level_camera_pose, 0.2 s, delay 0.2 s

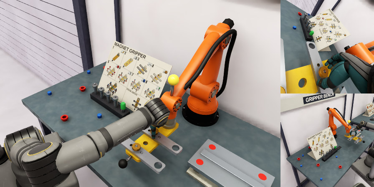R 63 612 592, 1 100 0, 22 0 98, 44, tips 12 11 104, 18 68 106, 3 68 105. Base. Camera 782, 1 60 80, 100 -1 0
R516653398501600500522500598044t500500500i500500500m500500500 B500500500

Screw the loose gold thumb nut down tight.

R516653398500600500443500582044
